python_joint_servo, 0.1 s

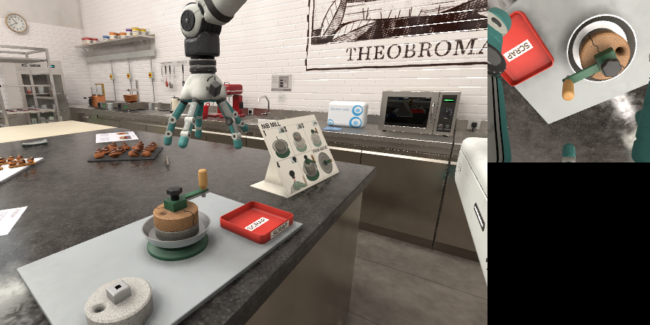R joints 5 33 87 0 59 -4, 652 -54 284, 0 0 -100, 100 -2 0, 158, tips 0 -90 147, 113 -37 129, 53 73 147, -53 73 147, -113 -37 129. Torso joints 867. Camera 229 457 411, 51 -82 -27, -85 -53 -1
arm.servo_j([0.093, 0.577, 1.527, 0.001, 1.038, -0.069])
arm.gripper.move(0.158)
arm.move_thumb(0.000, -0.090, 0.147)
arm.move_index(0.113, -0.037, 0.129)
arm.move_middle(0.053, 0.073, 0.147)
arm.move_ring(-0.053, 0.073, 0.147)
arm.move_little(-0.113, -0.037, 0.129)
torso.move(0.867)

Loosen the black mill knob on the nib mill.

arm.servo_j([0.072, 0.604, 1.483, 0.000, 1.056, 0.092])
